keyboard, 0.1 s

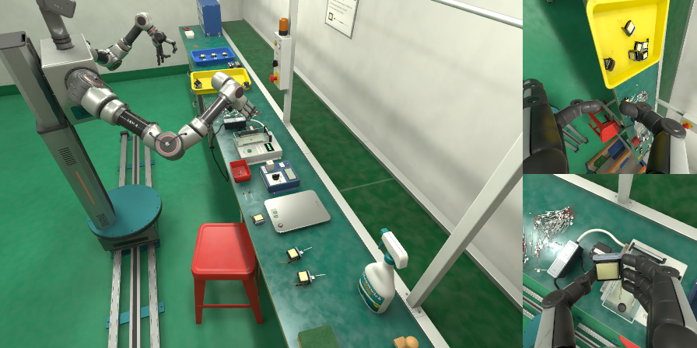R -75 726 1243, 35 84 42, 77 0 -64, 35, tips 0 -27 144, 23 25 146, 0 26 146, -23 25 146. L -541 668 1829, 57 82 -7, 81 -57 -9, 24, tips 0 22 129, 23 -98 134, 0 -20 130, -23 -102 130. Base. Camera 1639, 0 67 74, 100 0 0

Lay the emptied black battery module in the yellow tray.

R> x15 L> x1 B 8 32 0.6
